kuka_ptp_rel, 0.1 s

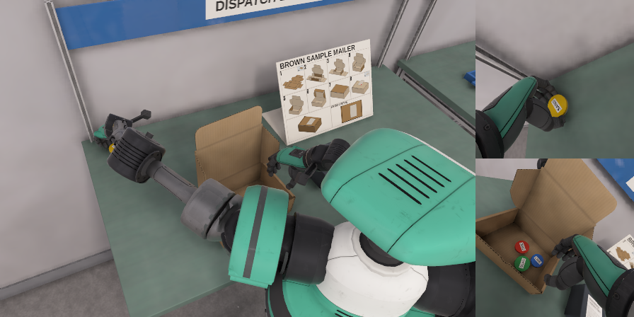R joints 47 3 -58 112 33 -87 19, 354 170 1028, 4 8 -100, 53 84 8, 47, tips 15 16 124, 21 78 126, 4 78 125, -13 78 122, -28 80 109. L joints -67 112 20 53 102 -24 45, 454 738 895, 1 1 -100, -60 -80 -1, 48, tips 15 -17 124, 21 -79 125, 4 -80 125, -13 -77 122, -28 -79 109. Torso joints 314. Base. Camera -322 207 1834, 66 9 -74, 21 -98 7

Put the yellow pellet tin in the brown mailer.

R: GRIP(46.8)
L: PTP_REL {A1 0.04, A2 0.00, A3 -0.03, A4 0.03, A5 -0.05, A6 0.00, A7 0.05}
L: GRIP(31.4)
